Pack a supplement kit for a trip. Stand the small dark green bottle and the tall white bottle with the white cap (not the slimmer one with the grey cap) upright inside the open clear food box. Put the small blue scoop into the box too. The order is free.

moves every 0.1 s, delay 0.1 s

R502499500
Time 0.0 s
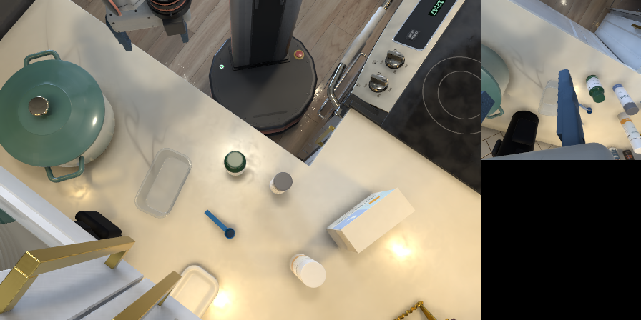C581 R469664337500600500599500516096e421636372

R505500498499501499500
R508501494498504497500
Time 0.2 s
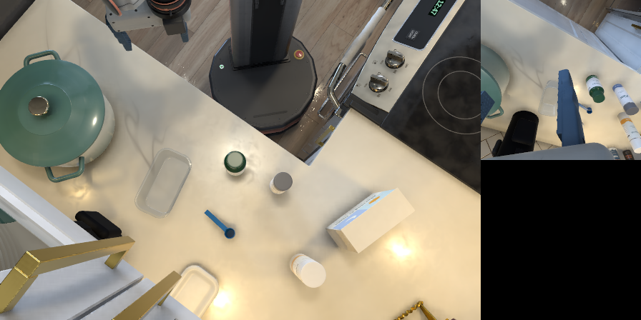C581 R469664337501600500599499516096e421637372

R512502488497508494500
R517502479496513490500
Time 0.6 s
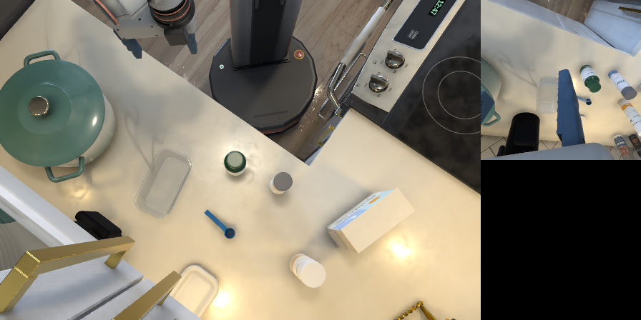C581 R474666330511599494599489501096e421634373

R519501467494521483500e504541480
R520501462495524482500e510548476
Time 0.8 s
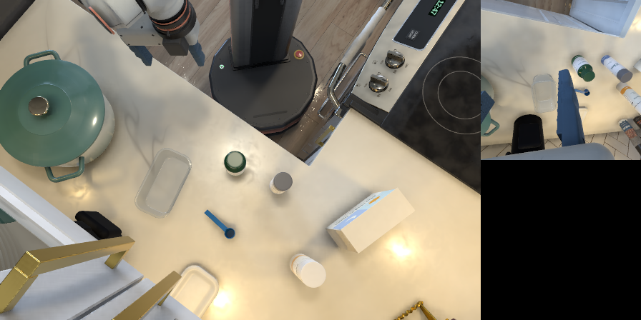C581 R479666322525596485595473483096e422642369

R520501459496526481500e511537481
R518500458496527481500e509521490
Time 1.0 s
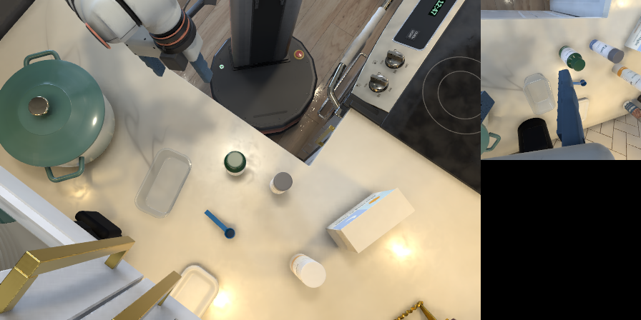C581 R482666315532592479588462470096e423648366

R514500459496527482500
R510500460496527482500
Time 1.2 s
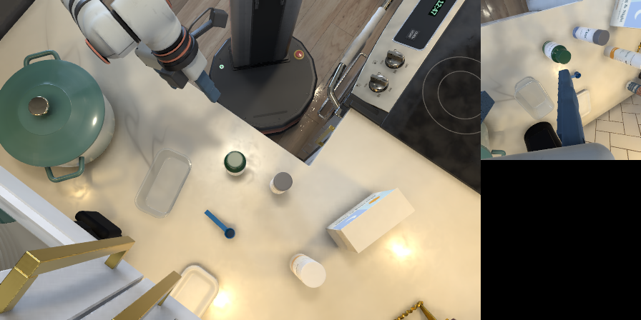C581 R485667306540586469573450454096e425654363

R508501461497527483500
R506501464497526485500
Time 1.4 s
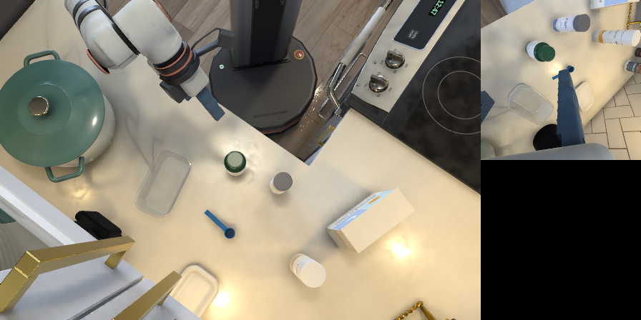C581 R487667295544578456550438439096e428659362

R505500468497525486500
R504499472498525487466
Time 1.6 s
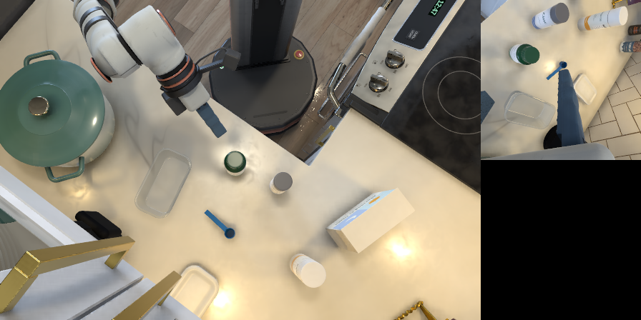C581 R487668289543574449536434434096e429661361

R503500477501525486500
R501500482505523485500
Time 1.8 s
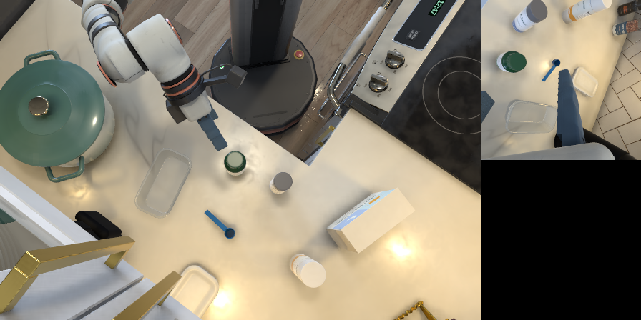C581 R488668283540569440515431430096e431665359

R496503483508522484500
R492506479509521483500
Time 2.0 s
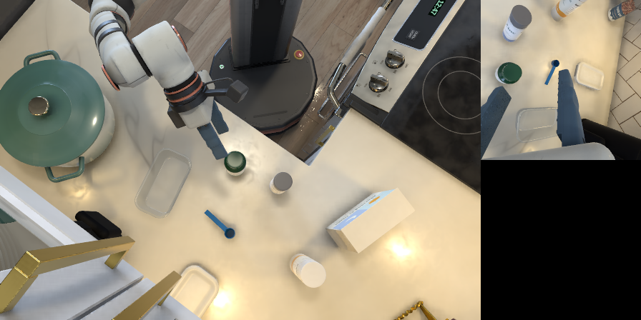C581 R488668279538568437494434425062e434668357

R489509475509520483500
R487512472508520483500
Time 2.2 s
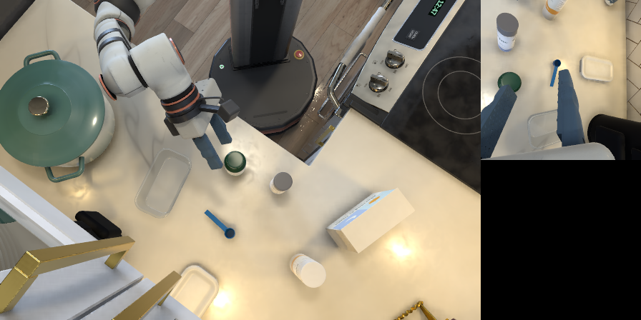C581 R485670274537567436473442423062e436670356

R485516469507522484500
R485521468507522485500
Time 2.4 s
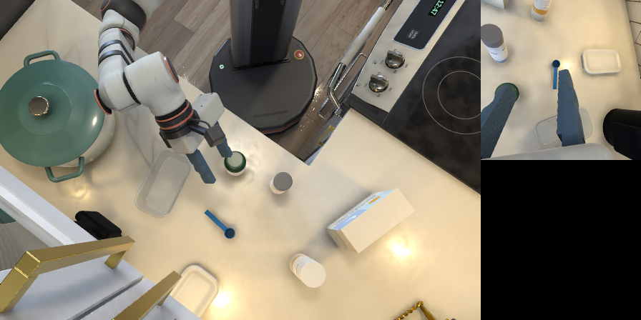C581 R482673268536567435454452426062e439672354

R485526469508522485500
R485531470508523486500
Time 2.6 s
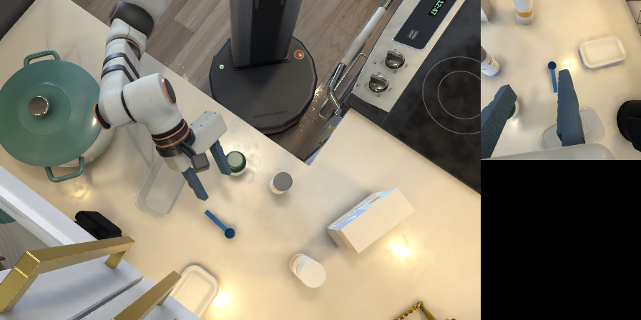C581 R479678260532567433437463432062e442675352

R487537472508524487500
R490542474509524488500
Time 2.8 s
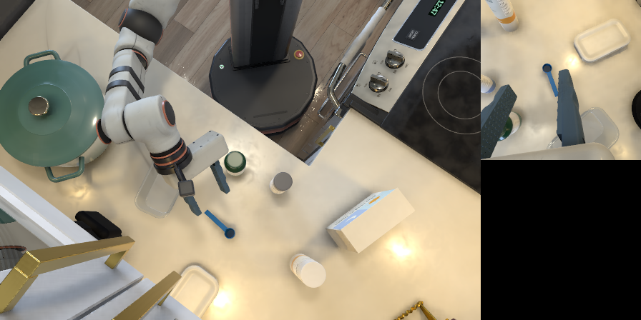C581 R475688252526569432419478446062e449678348

R494546479510523489500
R498548485510521491500
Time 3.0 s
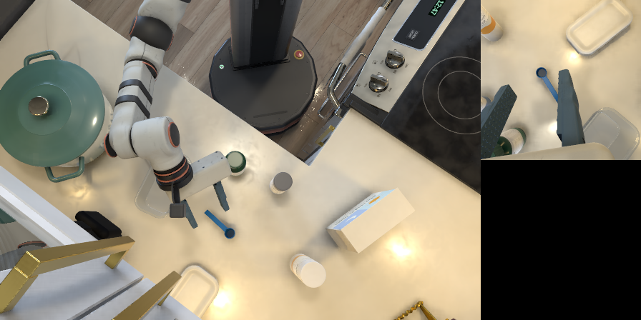C581 R473696248522571433411487456062e451679347

R501541491508516494500
R502529496505511496500
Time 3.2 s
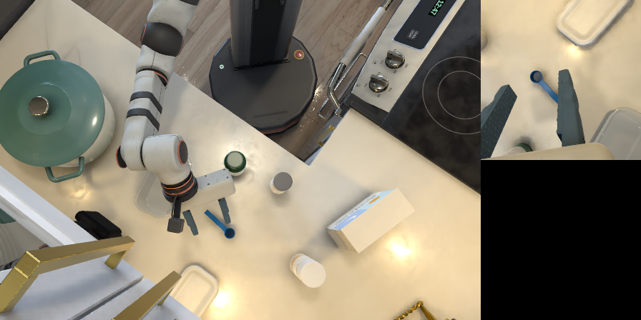C581 R473707244517575436405496470062e456680344

R501516499503506498500
R500506501
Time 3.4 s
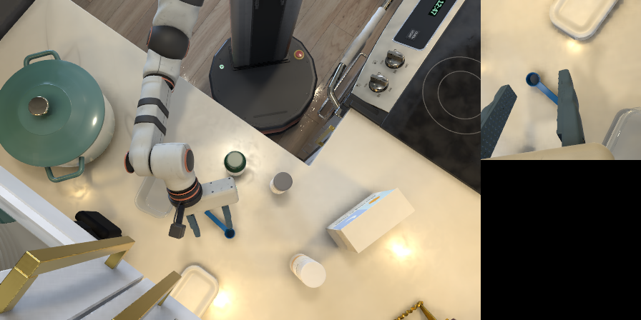C581 R474712243515577437403500476062e459681343

hold
R501499502
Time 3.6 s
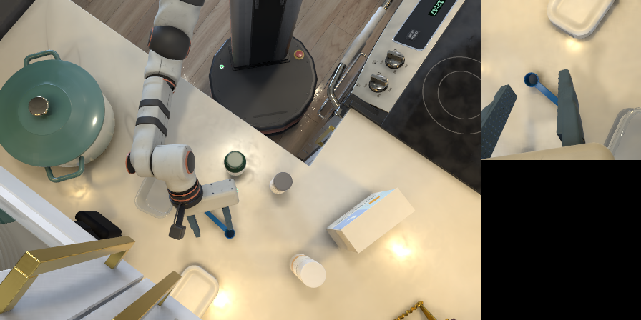C581 R474713243515577438403500477062e460681343

hold
hold
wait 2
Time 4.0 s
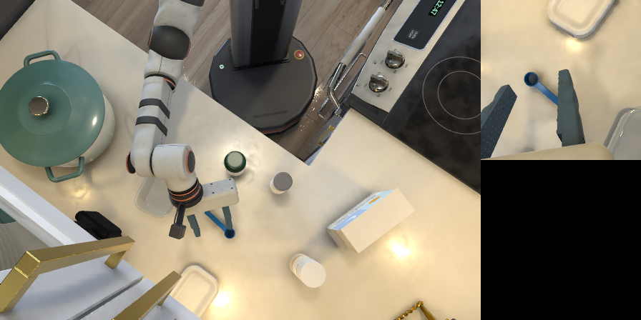C581 R474713243515577438403500477062e460682343

R501498502
hold
hold
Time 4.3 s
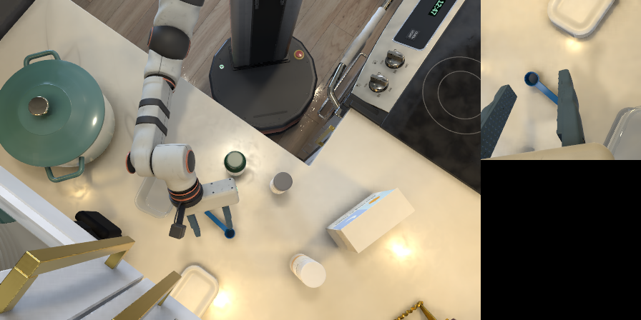C581 R474713244515577438403500477062e460682343

R502500501
R505505502499501500500
R509511503
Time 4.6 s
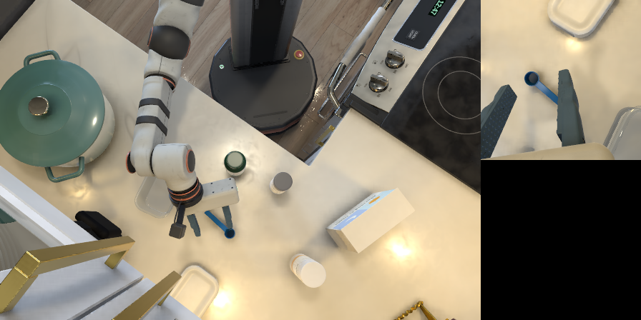C581 R474713244515577438403500477062e460682343

R513520504
R515527505
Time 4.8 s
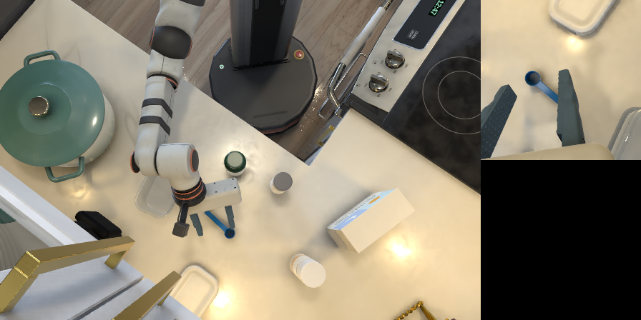C581 R476715244514576437403500478062e461683344

R510527504
R504523503
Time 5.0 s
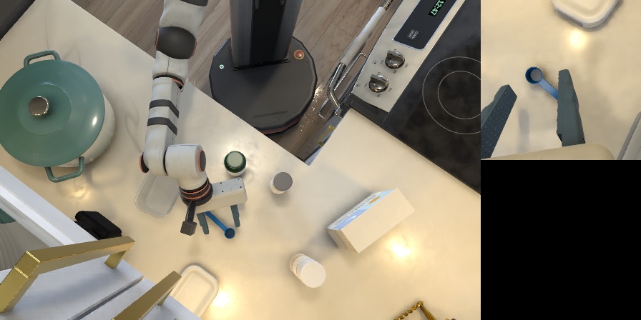C581 R479721245514576437403500478062e463685345

R502516502
R501512502500500500478
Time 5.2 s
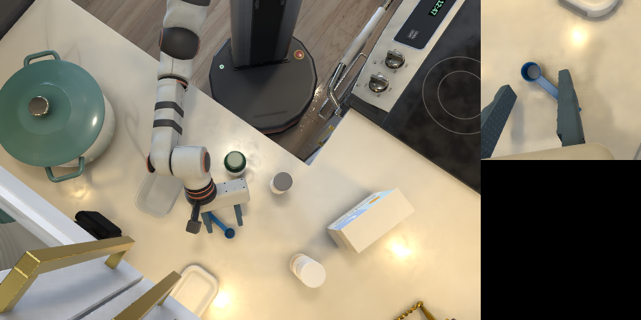C581 R480728245514576437403500478062e465687346

R504506502
R508500503500500500460
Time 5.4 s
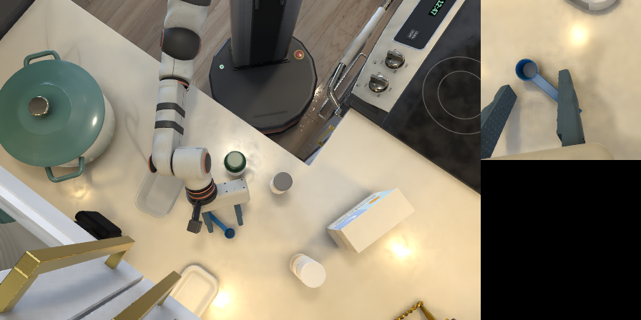C581 R480730245514577437403500478062e465687346

R510499503500500500461
R510499503
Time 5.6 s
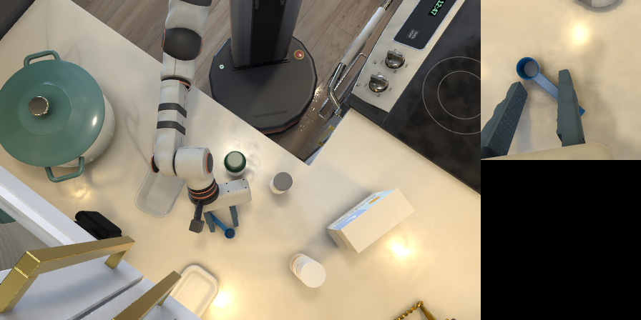C581 R481730245514577437402500478034e466688346

R506499502
hold
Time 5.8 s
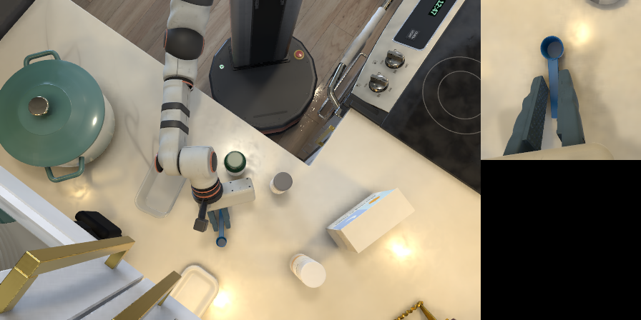C581 R483730246514577437402500478018e467688347

hold
R501499501500500500482
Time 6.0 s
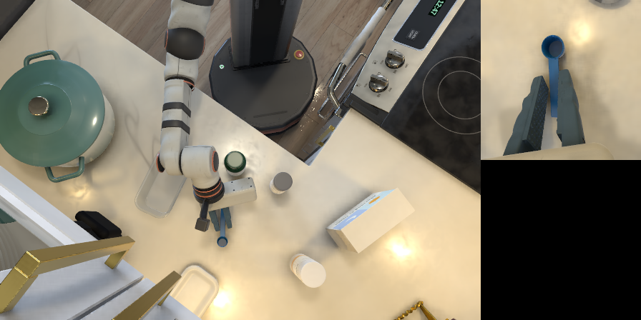C581 R484730246514577437402500478018e467688347

hold
R501499501
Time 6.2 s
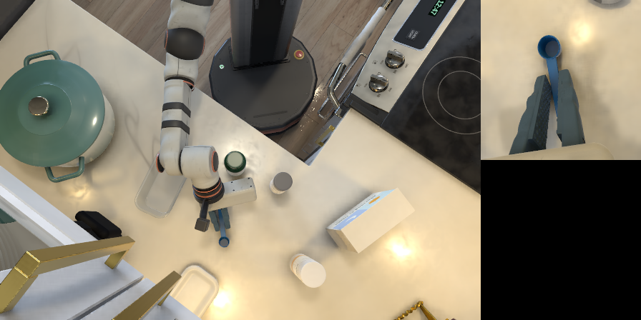C581 R484730246514577437402500478011e467688347

hold
R497496500
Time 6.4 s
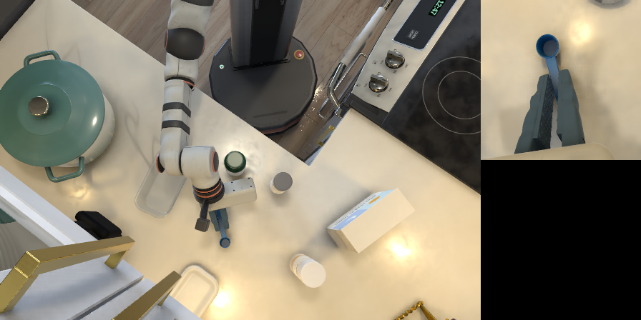C581 R484730246514577437402500478011e467688347

R492491499
R494483499
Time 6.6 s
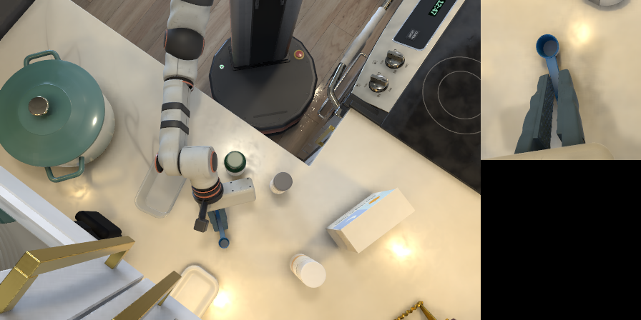C581 R483729246514577437403500478011e466688346

R502476502
R507475503
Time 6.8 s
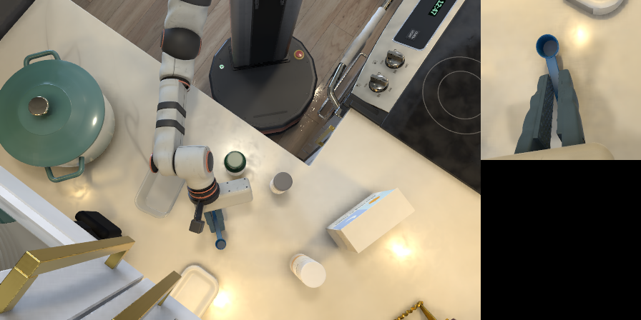C581 R481725245514577437402500478011e465687346

R507480503
R505487502
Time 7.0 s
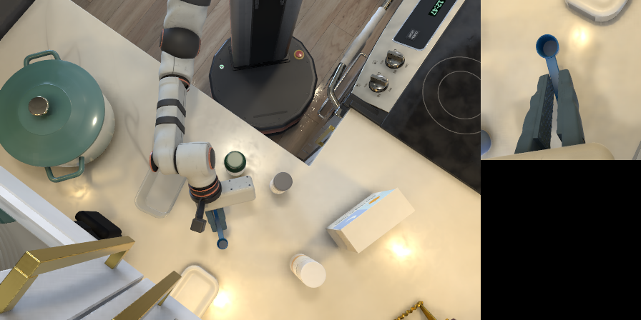C581 R483720246514576437402500478011e465687346

hold
hold
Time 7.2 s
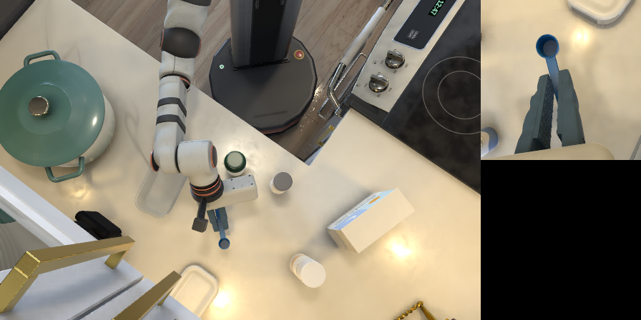C581 R484718246514577437402500478011e465686345

hold
hold
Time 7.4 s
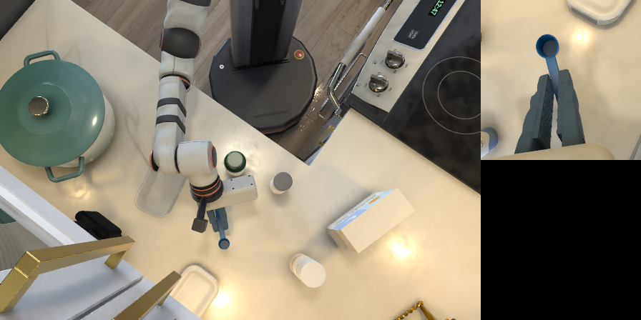C581 R484718246514577437402500478011e465686345

R499490503500498502500
R495481505500496504500
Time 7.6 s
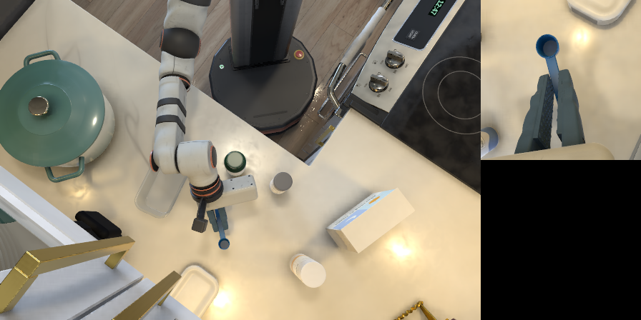C581 R484717246514577437403499477011e465686345

R490474509502493509500
R485472513503489514500
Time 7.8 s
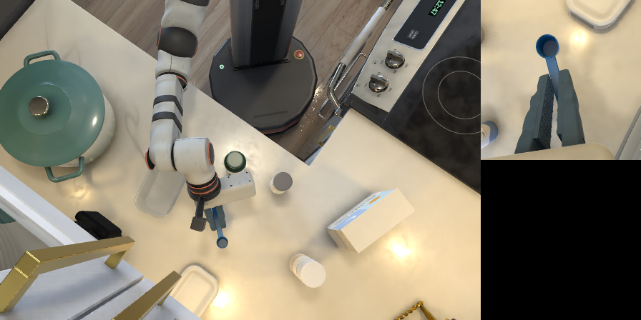C581 R482713247513577438404495473011e463685345

R480480517505485517500
R477490518506483519500
